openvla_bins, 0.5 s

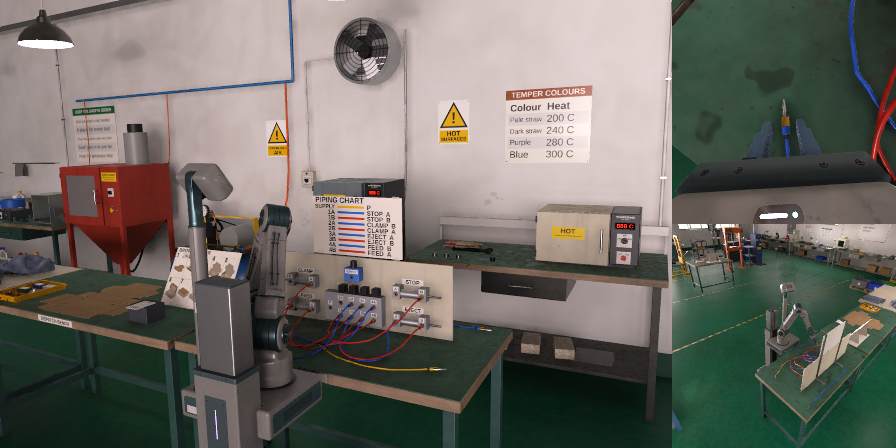R -327 433 2228, -3 78 62, 99 -5 12, 34. Base. Camera 1625, -3 -99 -16

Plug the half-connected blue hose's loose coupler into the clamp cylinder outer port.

130 138 131 129 128 129 80 128 128 128
